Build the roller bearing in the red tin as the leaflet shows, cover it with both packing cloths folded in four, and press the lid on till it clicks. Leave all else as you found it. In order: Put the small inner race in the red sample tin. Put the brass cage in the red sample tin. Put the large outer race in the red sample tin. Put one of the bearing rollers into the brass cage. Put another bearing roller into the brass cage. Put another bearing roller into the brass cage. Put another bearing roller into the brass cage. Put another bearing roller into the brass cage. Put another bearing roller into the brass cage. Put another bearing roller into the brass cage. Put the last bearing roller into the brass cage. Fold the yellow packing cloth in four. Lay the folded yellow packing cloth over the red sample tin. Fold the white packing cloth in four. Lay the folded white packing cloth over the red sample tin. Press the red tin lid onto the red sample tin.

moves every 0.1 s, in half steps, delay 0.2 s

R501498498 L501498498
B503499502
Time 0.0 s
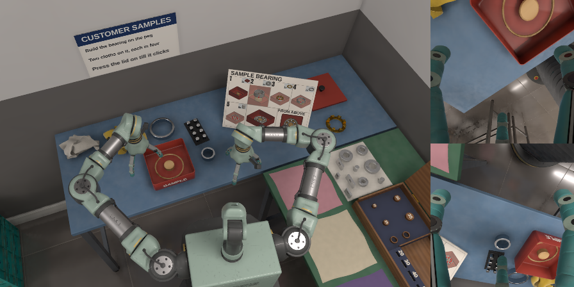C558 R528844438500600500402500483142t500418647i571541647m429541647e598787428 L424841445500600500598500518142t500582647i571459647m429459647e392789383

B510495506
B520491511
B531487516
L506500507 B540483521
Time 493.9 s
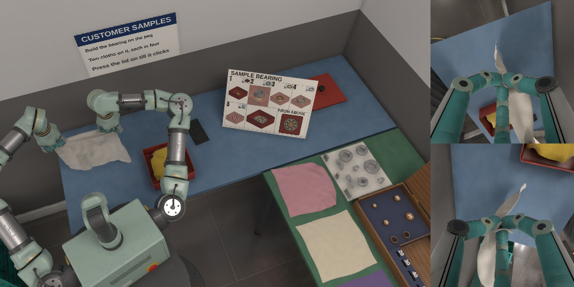C558 R396818467493598519500519402002t500489644i508503643m493504642e470774460 L343817447493598519447480582002t500510644i507497643m492496643e323759368

R504502482 L504502482
R507504475498502499500 L505504474498500499500
R509504469 L507504469
R511506466496500499500 L509506463496500499500
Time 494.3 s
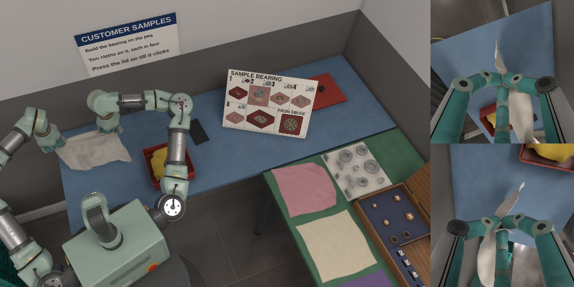C558 R397819465493598519500519402002t500489644i508503643m493504642e470773460 L343818445493598519447480582002t500510644i507497643m492496643e322759367

R510508461496500499500 L512508462496502499500
R512510457494500498500 L513510458494500498500
R513510454494500498500 L513510454494500498500
R514510452494500498500 L514512450494500498500
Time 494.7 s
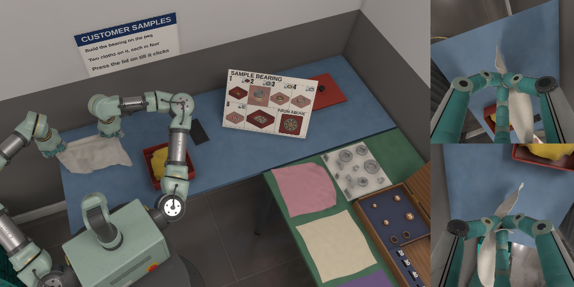C558 R398820460493598517500517402002t500489644i508503643m493504642e471773459 L345819440494598517447482583002t500510644i507497643m492496643e320759365

R516510451494500498500 L515512448494500498500
R515512448494500498500 L516512451494500498500
R515512448494500498500 L516512451494500498500
R514512450495500496500 L516512452494500498500
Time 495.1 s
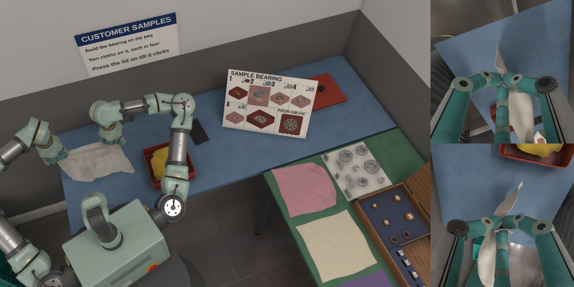C558 R401822453494599515500515401002t500489644i508503643m493504642e472772459 L347821433495599515447485583002t500510644i507497643m492496643e318758362

R516512452495500496500 L514512452494500498500
R513512454494500498500 L515512454494500498500
R513510458 L514510456
R512508462496500499500 L513508460496500499500
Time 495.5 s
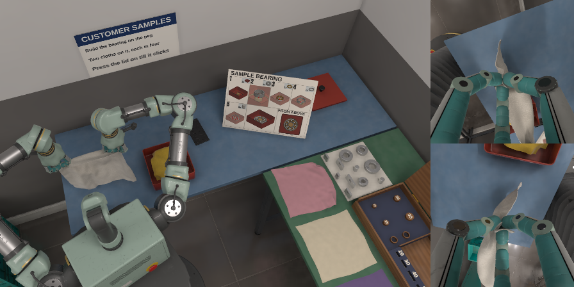C558 R404825444496599511500511401002t500489644i508503643m493504642e473771458 L350824425496599511447488584002t500510644i507497643m492496643e315758358

R511508466496500499500 L511508464496500499500
R509506469 L509506469496500499500
R507506475496500499500 L507506475496500499500
R503508486 L503508486
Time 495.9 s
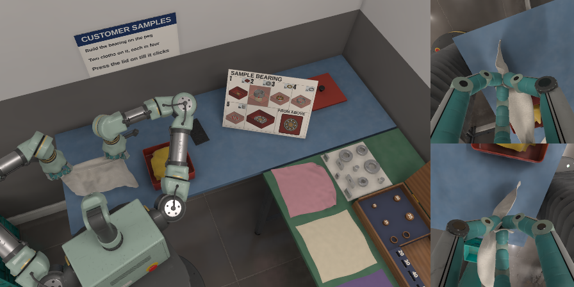C558 R405827439497599510500510400002t500489644i508503643m493504642e473771458 L352825419496599509447490584002t500510644i507497643m492496643e313758357

R501512498 L501512498
R497520509 L497516509
R494522515 L494520515498500499500
R493526519498500499500 L493524519
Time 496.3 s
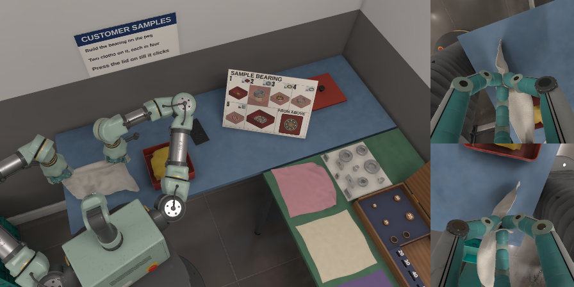C558 R406829436497600508500508400002t500489644i508503643m493504642e472771458 L353827416497600508447492584002t500510644i507497643m492496643e312759356

R492526523 L492526523
R490528528 L490526528
R486528533498500499500 L488528532498500499500
R484528537 L484528537
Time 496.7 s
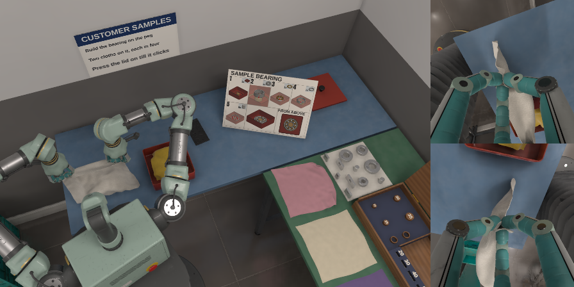C558 R405834440498600507500507400002t500489644i508503643m493504642e472777461 L352832420497600507447493584002t500510644i507497643m492496643e313763360

R482528542 L482528542
R483530545498500499500 L481530544498500499500
R483530545t500514492e486548514 L483530545
R483532545498500499500e489544513 L481534544498500499500
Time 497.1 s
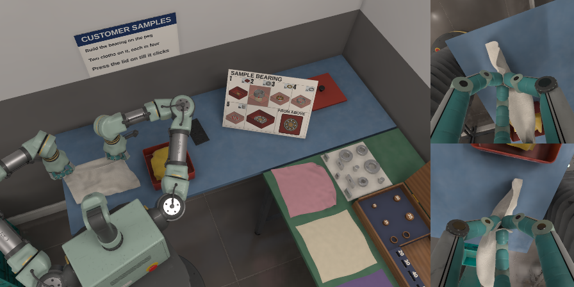C558 R402839447498600506501506400002t500489644i508503643m493504642e471782463 L349837427498600506447494584002t500510644i507497643m492496643e314767365

R482534542e487544512 L483534545
R481536544498500499500 L482536542498500499500
R482536542 L484536543
R484534543498500499500 L483536541498500499500
